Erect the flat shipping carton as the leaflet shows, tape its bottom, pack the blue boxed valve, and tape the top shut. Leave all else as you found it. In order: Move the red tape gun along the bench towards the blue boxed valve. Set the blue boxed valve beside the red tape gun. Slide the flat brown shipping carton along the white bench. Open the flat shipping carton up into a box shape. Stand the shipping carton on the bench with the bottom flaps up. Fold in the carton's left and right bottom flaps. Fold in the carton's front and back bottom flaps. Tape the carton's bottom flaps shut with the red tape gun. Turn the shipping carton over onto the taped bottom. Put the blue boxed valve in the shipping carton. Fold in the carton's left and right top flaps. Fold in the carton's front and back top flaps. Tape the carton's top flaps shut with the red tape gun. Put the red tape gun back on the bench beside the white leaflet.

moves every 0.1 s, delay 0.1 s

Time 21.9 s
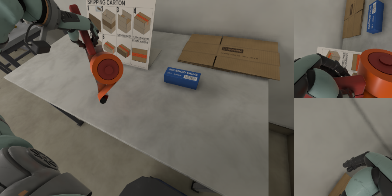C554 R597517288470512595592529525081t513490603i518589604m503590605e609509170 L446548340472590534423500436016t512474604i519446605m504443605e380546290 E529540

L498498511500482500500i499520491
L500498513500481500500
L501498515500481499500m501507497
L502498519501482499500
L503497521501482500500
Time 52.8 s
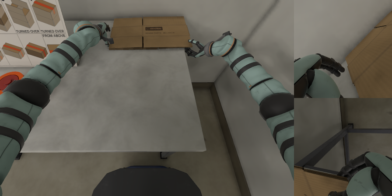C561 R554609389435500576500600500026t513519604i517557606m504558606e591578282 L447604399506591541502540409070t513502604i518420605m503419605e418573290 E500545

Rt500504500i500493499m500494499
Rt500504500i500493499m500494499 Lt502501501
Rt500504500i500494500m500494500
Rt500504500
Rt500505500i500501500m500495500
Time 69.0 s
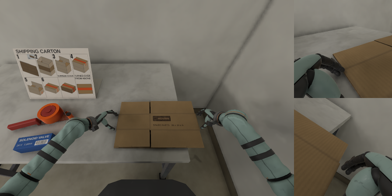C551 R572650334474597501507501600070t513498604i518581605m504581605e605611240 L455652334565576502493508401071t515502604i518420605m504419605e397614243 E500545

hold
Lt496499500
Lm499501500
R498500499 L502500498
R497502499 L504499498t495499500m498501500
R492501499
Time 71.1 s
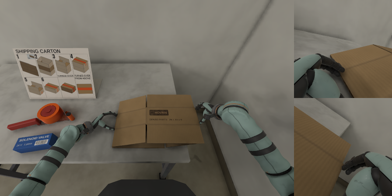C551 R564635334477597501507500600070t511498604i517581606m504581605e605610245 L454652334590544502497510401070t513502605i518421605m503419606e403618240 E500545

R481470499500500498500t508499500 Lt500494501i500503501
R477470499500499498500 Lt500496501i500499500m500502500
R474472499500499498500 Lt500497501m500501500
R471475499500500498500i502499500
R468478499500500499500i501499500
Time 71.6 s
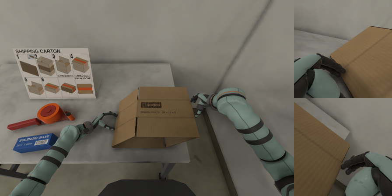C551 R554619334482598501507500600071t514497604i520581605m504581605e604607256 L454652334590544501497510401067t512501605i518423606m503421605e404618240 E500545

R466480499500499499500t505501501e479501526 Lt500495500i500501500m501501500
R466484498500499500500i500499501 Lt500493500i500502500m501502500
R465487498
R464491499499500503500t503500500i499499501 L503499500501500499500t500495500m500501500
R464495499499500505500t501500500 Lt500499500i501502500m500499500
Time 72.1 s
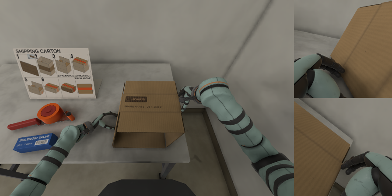C551 R536609334482598502506499600071t515497605i519581606m504581605e594606270 L454652334590544502497511401063t513497605i517421605m504422605e404618240 E500545

R465499499500500507500t498504500i498497500m500498500 L503499500500501499500t500501500i501504500m500501500
R466504499500500510500t498509501i498494500m500497500 L503499499i501500501m500498500
R469508499499500513500t498512501i499492501m500496500 L502499499500501499500t499506499i502497500m500497500
R472512499499500515500t499510501i499493501 L501498499500501499500t499507499
R474515499499500517500t499506501i499494501m500499500 L501498499500501499500t498507499m500497500
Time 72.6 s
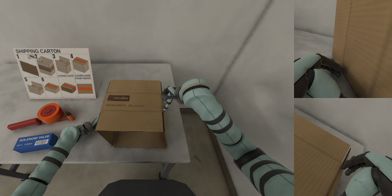C551 R517609334464593501506501600065t514501605i518580606m504577605e582609274 L454653334591542502498510401067t514499605i517420605m504420605e405619240 E500545

R476514499500500518500 L500498500t498505499i502499500m500499500
R479514498501500518500t500497499i500501499 L498498499
R480514498500500519500t500497499 L497498498
R480515498500500519500t500496499i500503499m500503500 L498498499t497501499
R482515498500500517500t500496500 L498498499t497500499i501501500
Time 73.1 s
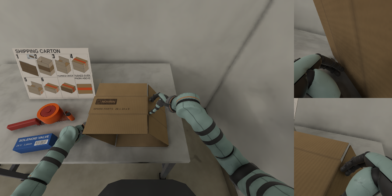C551 R503617334435576501506504600061t513503605i517576605m504577605e578617264 L453652333591541502497510401074t514505604i518418605m504419605e405619240 E500545

R490510499500500510500t500497500i500503500 Lt497499500
Rt500496499i500503500m500502500 L500499500501500499500
R501499499501500501500m500502500 Lt498498500
Rm500502500
Rt500499500 Lt497497500
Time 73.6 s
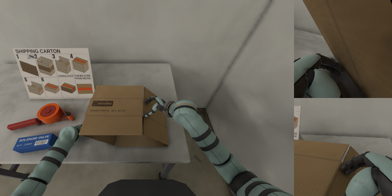C551 R499621333426567501505504600070t513498604i517581605m503580605e576620258 L452652334592540502497510401073t513505604i518419605m504419605e405619240 E500545

hold
Rm500501500 Lt497497501
L501498499
hold
Lt497498500
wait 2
R522498500500500504500t500495500i500505500m500507500 L501497500t496505500i501494500m500494500
R544498501499500507500t500498500i500502500m500505500 L501495500t496503500i501496500m500498500
R549501500498500507500t500493499i500505499m500508500 L501492500502500501500t497508498i501494499m500493500
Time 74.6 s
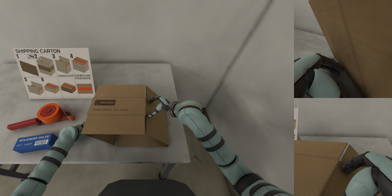C551 R506620334423564501505504600077t512495604i517584605m503584605e580619257 L453652334592540502497511401076t512504605i518415605m504416606e405619240 E500545

R544504500497500506500i500505499 L500490500503500501500t500506498i500496499m500495500
R535507500495500504500m500503500 L499488499505499500500t503505499i499496499
R528509501492500503500 L499486499508498499500
R519509500488500503500 L499484499511498500500i499500500
R513509500485501503500 L500482499513497500500
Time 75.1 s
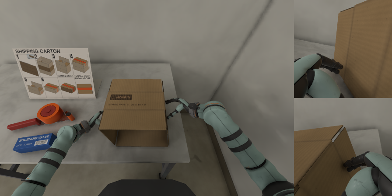C551 R525624334418557494504516599081t512490603i517590604m503590605e596614251 L452646334591540508499521402081t512511603i518410604m504411606e405619238 E500545

R509509501484501503500 L502483498515497499500
R506508500484501504500 L503484498516498499500
R503507499485502505500 L503485498516499500500
R502506500485502505500 L504487499517499500500
R501505500485503506500 L505488499517499499500
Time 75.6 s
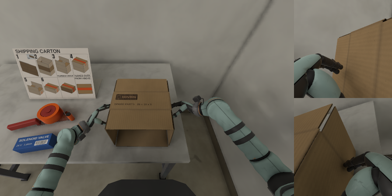C551 R528629334413545481504545589081t512490603i517590604m503590605e600610255 L453637334591536523503548412081t512511603i518411604m504411606e413623233 E500545

R500504499486503506500e497499506 L505489499517500499500
R500504499486503506500e497500505 L505489499518501499500
R500503499486504505500e498499506 L505490499516501499500
R499501499492502503500 L503494499510500499500
R499499499
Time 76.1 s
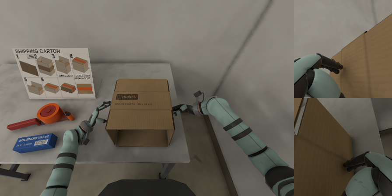C551 R529631334407530476503567574081t512490603i517590604m503590605e599609258 L455632334591526532504573432081t513511603i518411604m504411606e423626235 E500545

R500499499500500500500
hold
hold
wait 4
R498498502 L501499501
R497499504 L503499504
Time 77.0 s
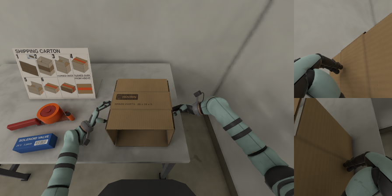C551 R529631334407529476503568574081t512490603i517590604m503590605e599609259 L455632334591525533504574433081t513511603i518411604m504411606e424626235 E500545

R496499503 L504498504
R495496501499501500500 L505496503498501501500
R495484496493503500500i501499500 L504484503493503501500
R495472492486504500500t502500500 L503471504487505500500t502499501
R496468490484505501500t504500500i502498501 L503467504484506500500t504498501
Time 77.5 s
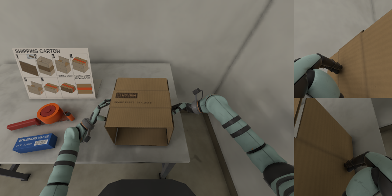C551 R527629335407528477504571570081t510489603i516590604m503590605e600607261 L457629336592527530502570429081t510512603i516410604m504411606e422625237 E500545

R496469489483505502500i502498501 L503469505483506501500t505498501i502501500
R496473489483505502500t505501501 L504472505483505501500t506498501i503501500
R496476490483505502500t505501501i503497501 L504474504484505501500i503502501
R495477490483505502500t505501501 L504476504484506501500t507497502i503502501
R495478490483505503500t506502501i503498501 L505478505484506502500i503502501
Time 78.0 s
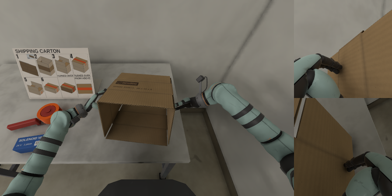C551 R527614330404519479509590543081t511488603i517590604m503590605e608596267 L457614339593536510492544410081t510512602i517410604m504411606e401616243 E500545

R495480489483505504500e504490506 L505480504484506503500t507496502
R495482489484505504500 L505481504483506503500t507496502i503502501
R494483489484505504500t505503501 L506482504483506503500t507495502i503502501
R494485489483505504500t505503501 L506484503484505504500i503503501
R494486490483505505500 L506487503484505505500
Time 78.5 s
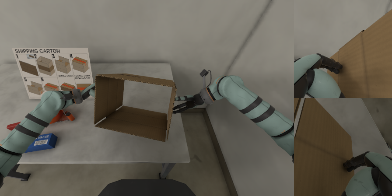C551 R526604325401508486506599512081t513489603i518590604m503590605e612589269 L457604342591540487480513403081t512511603i517409604m504411606e386599257 E500545

R494488490484505505500i502497501 L506488504484506504500
R493490489484505505500 L507489504484506505500i503505502
R493491490484505506500i502496501 L507491503484506506500
R494492490484505507500t504503501e499504497 L507493502484506506500
R493494490484505507500i502495502e498506496 L508494502484505506500i503506502
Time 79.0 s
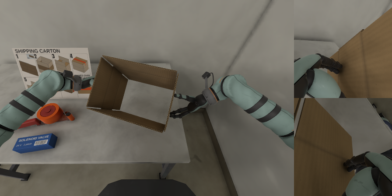C551 R525599320400496496496598481081t513489603i518591603m503590605e615586268 L458599344584541465470480407081t513511603i518409603m504411606e384584270 E500545

R493496490484506507500e499506496 L508496502484505507500
R493498490484506507500i501494502e499508495 L508498502485506507500i502506502
R493499491485505507500i501494502e498509494 L508499502485506507500
R493500491485505508500t504503500i501494502 L508500502485506507500t506495502i502507502
R492501490485505508500i501494502 L508502502485506508500
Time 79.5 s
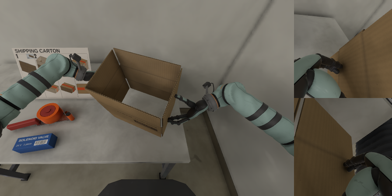C551 R524597316402484510481587454081t513489603i518590604m503590605e616589263 L459598347575536445466450421081t513511603i518409604m504411606e390574283 E500545

R493502491486505508500t504504501i501493502 L508502501486506508500t505495502
R494501495491503505500t504505501 L507500499492504505500i501507502
Rt504505501
Rt504507502 Lt504494502i501508502
Rt504507502 Li501509503
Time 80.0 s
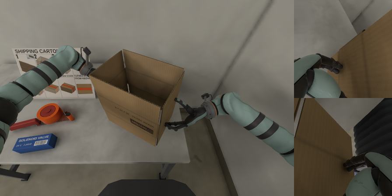C551 R522599313405477521469573440081t513489603i518590604m503590605e615592258 L460599348567532433466432435081t513511603i518410604m504411606e398570292 E500545

R496497500 Li501511503
Rt504506501i502493502 Li501512503
Rt504505501 Li502513503
Rt504504500i502492502 Lt505493502i502513503
Ri501491502 Li502514503
Rt504504500i501490502 Li502514503
